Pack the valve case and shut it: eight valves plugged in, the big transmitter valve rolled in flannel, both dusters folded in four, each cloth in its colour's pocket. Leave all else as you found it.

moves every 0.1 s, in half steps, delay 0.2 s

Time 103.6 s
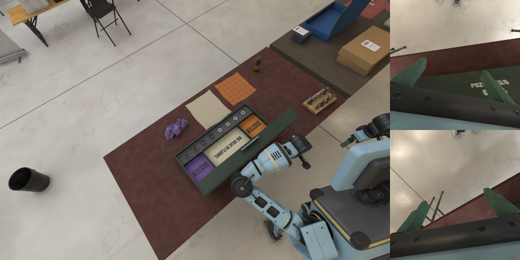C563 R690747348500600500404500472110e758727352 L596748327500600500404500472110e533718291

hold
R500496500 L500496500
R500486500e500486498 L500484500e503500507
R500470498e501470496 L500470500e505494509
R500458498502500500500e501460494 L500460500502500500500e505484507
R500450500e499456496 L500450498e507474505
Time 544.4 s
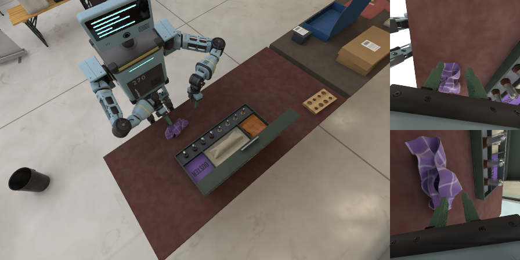C563 R429787410546568443544427448028e373727374 L472774441484598487561500421044e517718517

R501520506e512504510
R499516506e509502508
R499508504
hold
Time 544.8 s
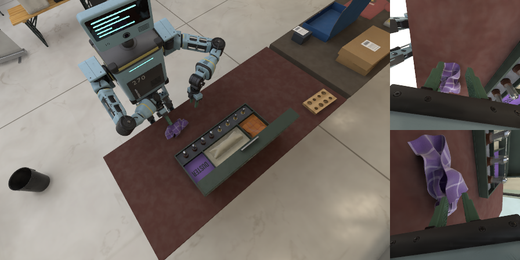C563 R429792412546567441541426447028e378727377 L472774441484598487561500421044e517718517

hold
R502502500e506494503
R506504501e513490504
R510506500e517488507
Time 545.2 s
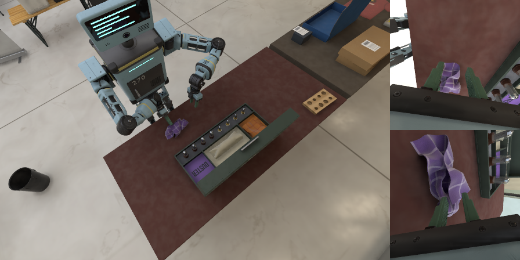C563 R429793412545567441541426447028e379728378 L472774441484598487561500421044e517718517

R512508500e517490507
R511508496e511492504
R507510493
R506510491
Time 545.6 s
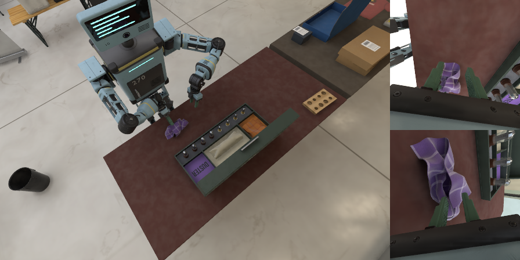C563 R432794412546567441541426447028e382725379 L472774441484598487561500421044e517718517

R506508491
R505510493
R505510493
R505508493
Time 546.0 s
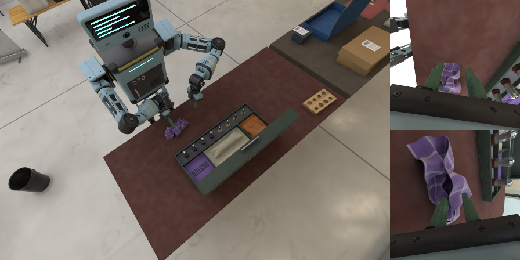C563 R433797410545567441541426447028e382725379 L472774441484598487561500421044e517718517

R505504495
R502502498
hold
hold
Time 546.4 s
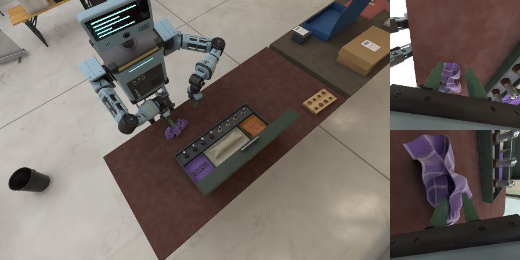C563 R434798409545567441541426447028e382725379 L472774441484598487561500421044e517718517

R500502500500500500493
R500502500500500500486
R498502502
R498502502500500500495
R500502502
